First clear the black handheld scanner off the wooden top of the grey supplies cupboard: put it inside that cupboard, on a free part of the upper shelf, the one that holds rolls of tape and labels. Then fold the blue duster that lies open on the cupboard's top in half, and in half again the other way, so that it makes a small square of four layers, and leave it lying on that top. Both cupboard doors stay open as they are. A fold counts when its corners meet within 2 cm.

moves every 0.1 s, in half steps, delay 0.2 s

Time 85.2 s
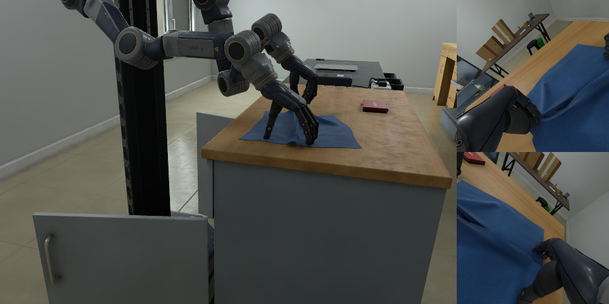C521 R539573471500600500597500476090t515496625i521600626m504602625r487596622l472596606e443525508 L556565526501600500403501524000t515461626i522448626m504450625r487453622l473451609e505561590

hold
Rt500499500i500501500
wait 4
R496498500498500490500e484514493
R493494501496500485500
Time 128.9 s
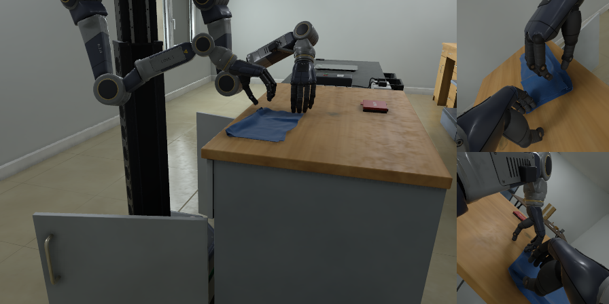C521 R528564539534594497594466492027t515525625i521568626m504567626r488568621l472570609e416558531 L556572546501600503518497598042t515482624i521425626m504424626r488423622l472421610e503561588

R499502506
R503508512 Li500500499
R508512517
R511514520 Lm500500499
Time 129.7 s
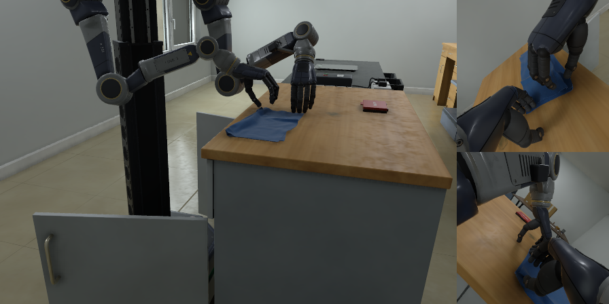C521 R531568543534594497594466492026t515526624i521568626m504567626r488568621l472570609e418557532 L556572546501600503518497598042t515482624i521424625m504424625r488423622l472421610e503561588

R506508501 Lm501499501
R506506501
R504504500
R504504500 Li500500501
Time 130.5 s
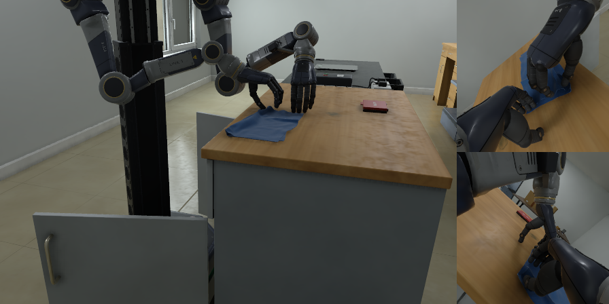C521 R534571543534594497594466492025t515527624i521568626m504567626r488568621l472570609e419557532 L556572546501600503518497598042t515482624i521424626m505424626r488423622l472421610e503561588

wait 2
R495504502 Li500499500
R493504501t499498501
R490502502
R489502504
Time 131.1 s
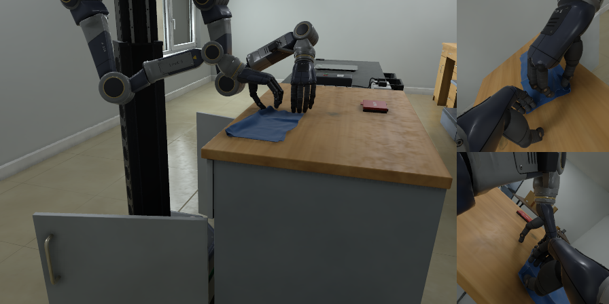C521 R534571543534594497594466492024t515529624i521568626m504567626r488568621l472570609e419557532 L556572546501600503518497598042t515482624i521424626m504424625r488423622l472421610e503561588

R489502504t500496501 Li500499500
R488502503t500495501
R487502505
R487502505 Lm500499501
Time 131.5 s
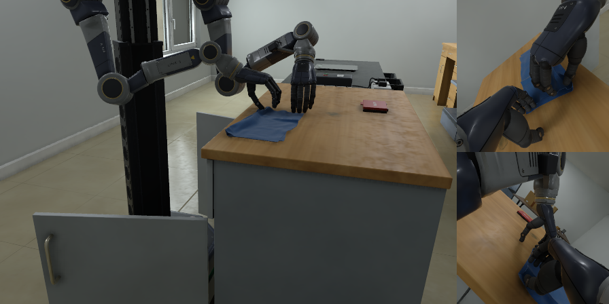C521 R532571544534594497594466492024t514528624i521568626m504567626r488568621l472570609e418558533 L556572546501600503518497598042t515482624i521424625m504424625r488423622l472421610e503561588

R488504503t501495501
R488504503t501494501
R488502503
R487502505
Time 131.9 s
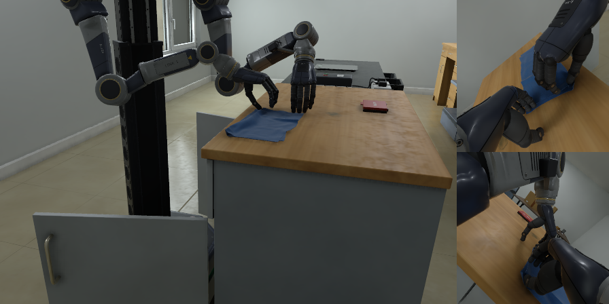C521 R530571545534594497594465492024t515528624i521568626m504567626r488568621l472570609e416559534 L556572546501600503518497598042t515482624i521424625m504424625r488423622l472421610e503561588

R489504504 Lm500499500
R492504503t501494501
Rt501493501
R495502502t501493501
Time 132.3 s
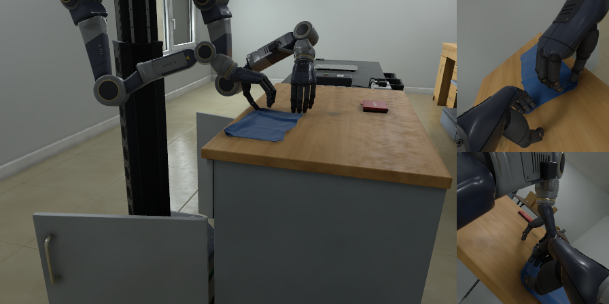C521 R529571545534594497594465492025t515527625i521568626m504567626r488568621l472570609e414559534 L556572546501600503518497598042t515482624i521424625m504424625r488423622l472421610e503561588

Rt501493500
hold
hold
R497500503 Li499499500
R495494502
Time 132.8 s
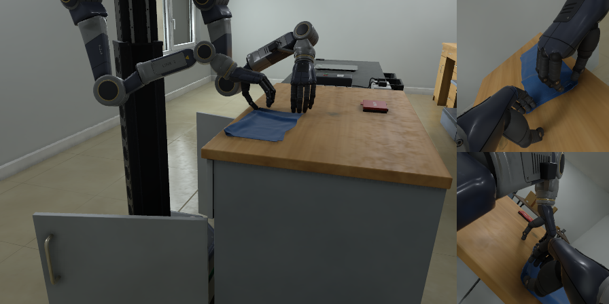C521 R528571545534594497594466492027t515525624i521568626m504567626r488568621l472570609e414559534 L556572546501600503518497598042t515482624i521424625m504424625r488423622l472421610e503561588

R496486498
R496478494t500500501
R496472489t499504500 L497504503i500499500
R496468485t499505500 L498504505502498501500m501500501
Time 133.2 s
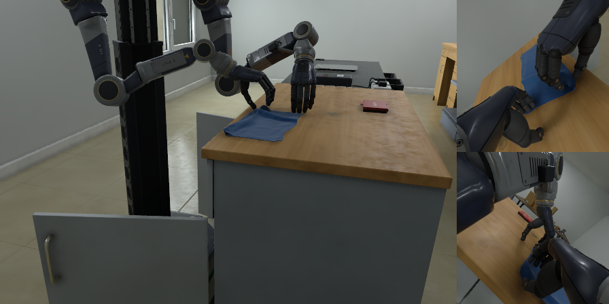C521 R528568545534594497594466492031t516521625i521568626m504567626r488568621l472570609e415559534 L556572546501600503518497598042t515482624i520424625m504424625r488423622l472421610e503561588

R494470480 L497504507502496501500
R494474480 L496504509502496501500i501500500
R497482488 L498504510502496501500
L498504510502494501500i501501500
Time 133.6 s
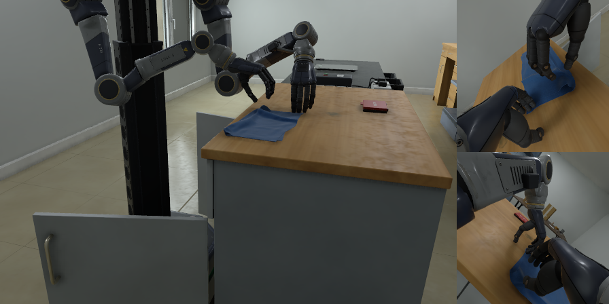C521 R527562540534594497594466492026t515526625i521568626m504567626r488568621l472570609e416558532 L555572547501600503516497599043t515482624i520423625m505424625r488423622l472421610e502561589

R497500501 L499504508m499499500
L497504507i500501500
L498504505502498501500i500501500
hold
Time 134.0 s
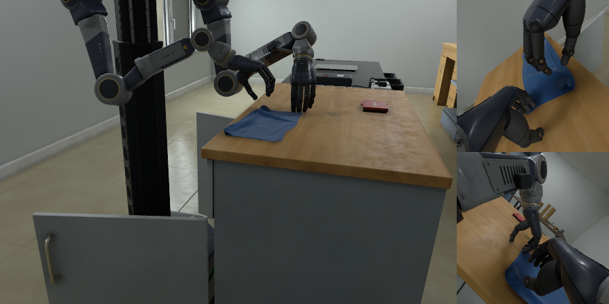C521 R527561540534594497594466492026t515526625i521568626m504567626r488568621l472570609e417558532 L555572548501600503513497599043t515482624i521424625m504424625r488423622l472421610e502562589

Li500501500m500500501
hold
R499498497
R502500477500502500500 L497498501
R507500451500504500500 L497494501
R512498426500504500500 L496490498m500501500
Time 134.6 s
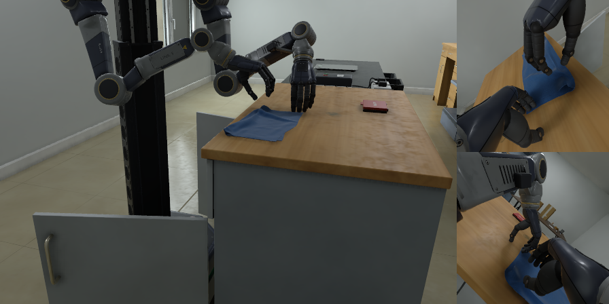C521 R527561539534594497594466492026t515526625i521568626m504567626r488568621l472570609e417558531 L555572548500600503513497599042t515482624i521424625m504424625r488423622l472421610e502562589

R515496408501504498500 L495486496
R514498401501506498500 L494488489501504498500
R515498399500506500500 L492492483501508498500
R515500399498504499500 L494496480500512500500
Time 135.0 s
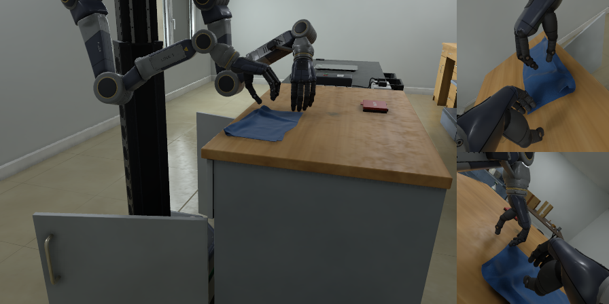C521 R531561522534594496593466489026t515526625i521568626m504567626r488568621l472570609e419555526 L555570547500600504513496599042t515482624i521425625m504424626r488423622l472421610e503561588

R515500399498506499500 L494498480500512500500
R516498402500506500500 L494502484500508500500
R516496402501506498500 L494504493500504500500
R514498401 L496502498
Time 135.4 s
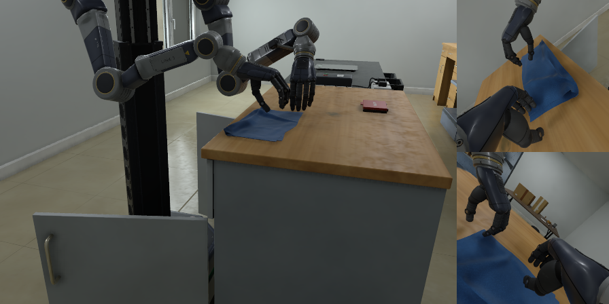C521 R535562499533594495593466485026t515526625i521568626m504567626r488568621l472570609e423549518 L554570543501600504521496598042t515482624i521425625m504424626r488423622l472421610e505561587

R514500405498504499500
R510508419498506499500
R508518440
R503526469
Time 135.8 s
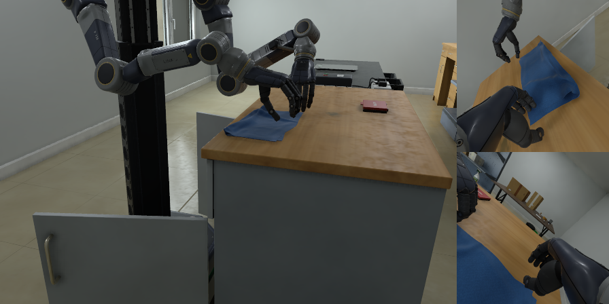C521 R539562477533594494592466482026t515526625i521568626m504567626r488568621l472570609e427542510 L554570542501600504522496597042t515482624i521425625m504424626r488423622l472421610e505561587

R500528491
R497528501
R497520501500502500500
R497510501
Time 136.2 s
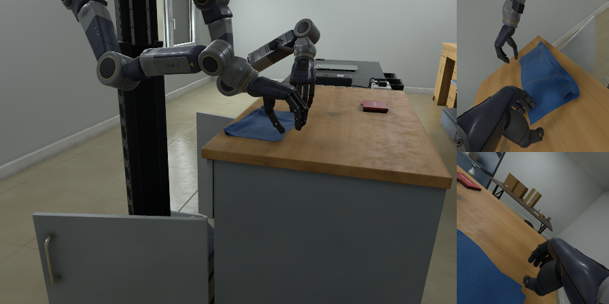C521 R540568471533594493592466481026t515526625i521568626m504567626r488568621l472570609e428541510 L554570542501600504522496597042t515482624i521425625m504424626r488423622l472421610e505561587

hold
hold
hold
hold
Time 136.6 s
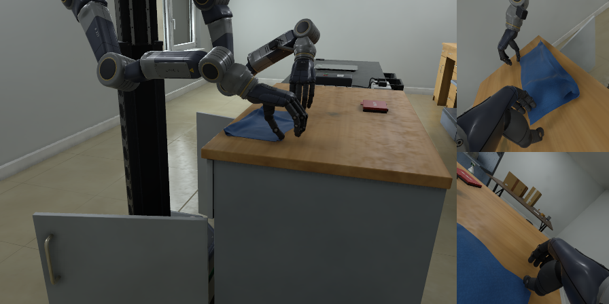C521 R540570471533594493592466480026t515526625i521568626m504567626r488568621l472570609e428541510 L554570542501600504522496597042t515482624i521425625m504424626r488423622l472421610e505561587

hold
R496496500
L496498500
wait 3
R497502503 L497502501
R497506503 L497504501
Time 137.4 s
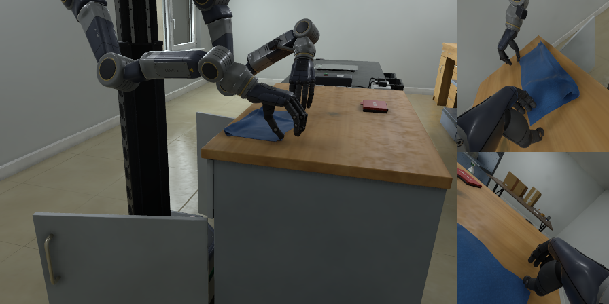C521 R539570471533594493592466480026t515526625i521568626m504567626r488568621l472570609e428541510 L554570542501600504522496597042t515482624i521425625m504424626r488423622l472421610e504561587

R497506501 L497504501
R497506501 L500504500
L500504500
hold
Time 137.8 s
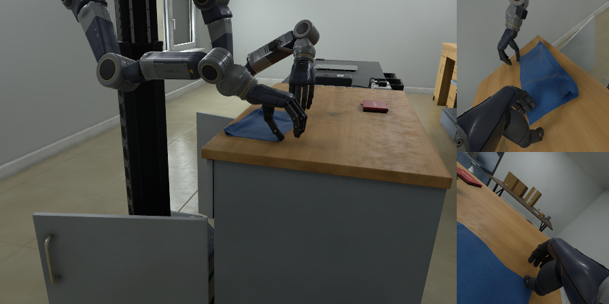C521 R539571471534594493592466481025t515527624i521568626m504567626r488568621l472570609e428542510 L554571542501600504522496597042t515482624i521425625m504424626r488423622l472421610e504561587

L497500501
hold
Rt500498500 Lm500499499
Rt501497500 L498500504
L499500508m500499500
L500500509
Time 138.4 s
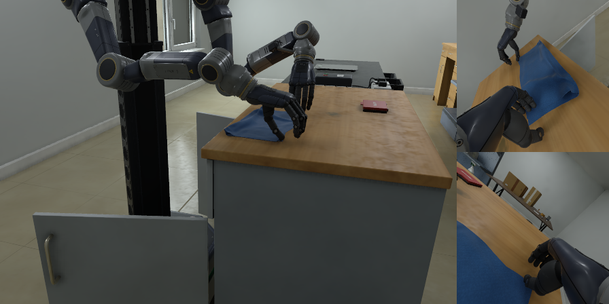C521 R539571471533594493592466481025t515528624i521568626m504567626r488568621l472570609e428542510 L554572542501600504522496597042t515482624i521425625m504424625r488423622l472421610e504561587

Rt500497501 L500500509
L499500508
Rt500496501 L499500508
L500500509m500501500
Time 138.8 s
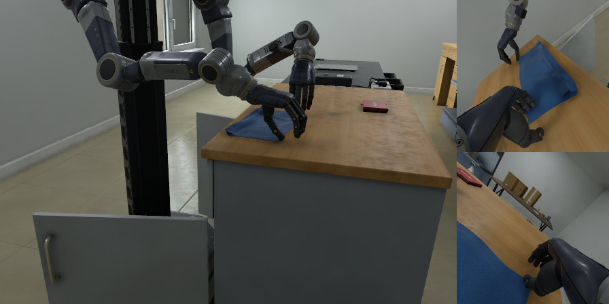C521 R539571471534594493592466481025t515527624i521568626m504567626r488568621l472570609e428542510 L554572544501600504522496597043t515482624i521424625m504423625r488423622l472421610e504561588

L500500509i499500500
Lm500502500
Rt499496501 L498500504
Rt499495501
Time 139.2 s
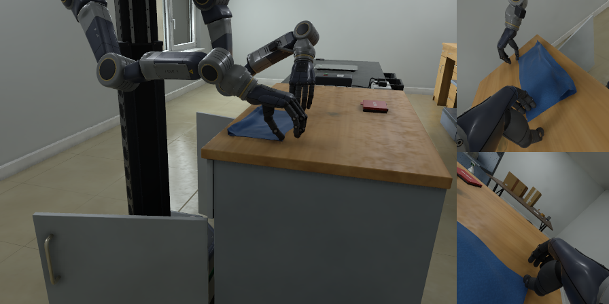C521 R539571471534594493592466481025t516527624i521568626m504567626r488568621l472570609e428542510 L554572545501600504522496597043t515482624i521424625m504423625r488423622l472421610e504561588

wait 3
R496500500 L497494501i501500501
R496494500t499495501 L497490501
R496484500 L497482497i501500500
R497474501 L496476494
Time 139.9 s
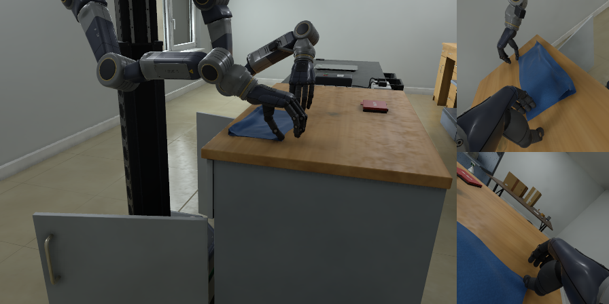C521 R539571471533594493592466480027t515526625i521568626m504567626r488568621l472570609e428542510 L554571546501600504522496597042t515482624i521424626m504425625r488423622l472421610e504561588

R495462502t500502500 L492468488m500499500
R488456503t500503499e494492489 L485466480498502499500e522494505
R465460508t500504499 L469472457497504501500e513496506
R439470514 L450482436497506501500
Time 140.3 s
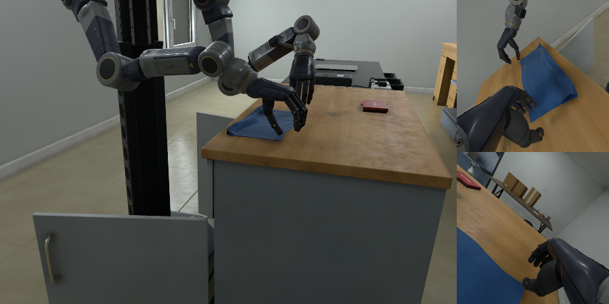C521 R539564471533594493592466480029t515523625i521568626m504567626r488568621l472570609e427541509 L554566543501600504522496597042t515482624i521424625m504425625r488423622l472421610e507560587

R417484519t500501500 L438490424497508501500
R403492520 L435496420496508500500
R400496523 L435498420496508500500
R400496523 L438496424495508502500
